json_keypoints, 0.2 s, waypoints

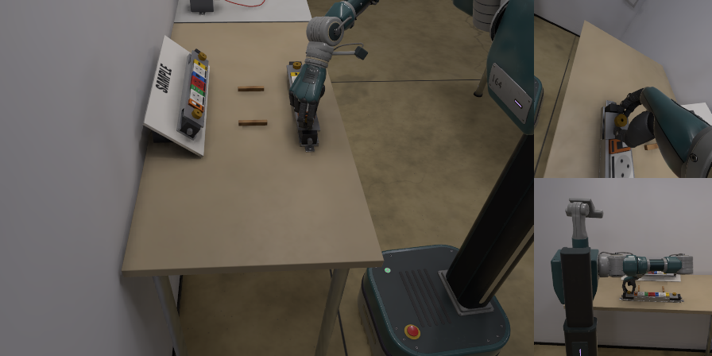R 418 -243 57, 0 0 -100, 53 85 0, 26, tips 14 27 124, 24 69 125, 6 68 125, -10 42 56, -22 42 51. Base. Camera 673 644 744, -11 -70 -70, -99 14 2
{"arm": {"points": [417.9, -242.9, 177.3, 405.6, -262.7, 57.3, 430.0, -223.1, 57.2], "thumb": [14.2, 27.2, 123.9], "index": [24.0, 69.3, 125.1], "middle": [5.9, 68.0, 125.1], "ring": [-9.9, 42.4, 56.0], "little": [-21.9, 41.6, 51.3]}, "base": [0.0, 0.0, 0.000]}

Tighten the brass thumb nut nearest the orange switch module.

{"arm": {"points": [419.0, -242.6, 177.7, 413.5, -270.0, 57.7, 424.0, -214.9, 57.7], "thumb": [14.6, 21.8, 123.9], "index": [24.0, 71.4, 125.1], "middle": [6.9, 75.0, 125.1], "ring": [-9.9, 41.4, 60.0], "little": [-21.9, 40.6, 55.3]}}
